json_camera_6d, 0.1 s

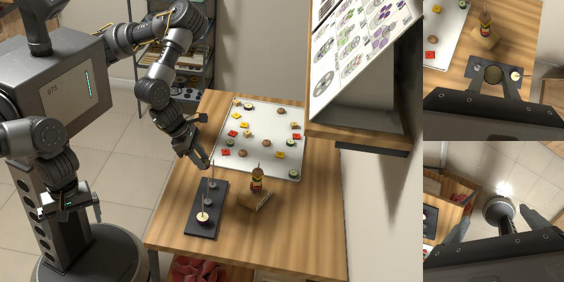R -347 213 1035, -3 77 63, -89 27 -36, 110. L -27 63 1295, 52 72 47, -18 62 -76, 38. Base. Camera 1053, 3 -77 -63
{"right": {"position": [-0.347, 0.213, 1.035], "rotation": [0.447, 0.577, -0.684, -0.894, 0.265, -0.360], "gripper": 0.110}, "left": {"position": [-0.027, 0.063, 1.295], "rotation": [0.837, -0.309, -0.451, -0.179, 0.625, -0.760], "gripper": 0.038}, "base": [0.000, 0.000, 0.000]}

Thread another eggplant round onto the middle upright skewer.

{"right": {"position": [-0.346, 0.212, 1.036], "rotation": [0.447, 0.577, -0.684, -0.894, 0.265, -0.361], "gripper": 0.110}, "left": {"position": [-0.041, 0.076, 1.279], "rotation": [0.836, -0.297, -0.461, -0.202, 0.614, -0.763], "gripper": 0.028}, "base": [0.000, 0.000, 0.000]}
